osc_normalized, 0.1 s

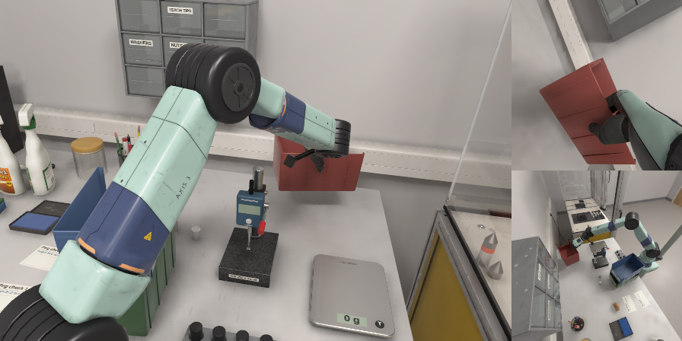R 715 -295 170, 42 -25 -87, 83 48 26, 0, tips 17 42 124, 24 55 124, 5 53 124, -13 51 121, -27 53 109. Camera -241 -267 632, 88 14 -46, 18 -98 4

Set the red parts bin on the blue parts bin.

[-0.041, 0.039, 0.138, 0.001, -0.001, 0.062, 1.00, 0.000, 0.000, 0.000, 0.000, 0.000, 0.000, 0.000, 0.000, 0.000, 0.000, 0.000, 0.000, 0.000, 0.000, 0.000]
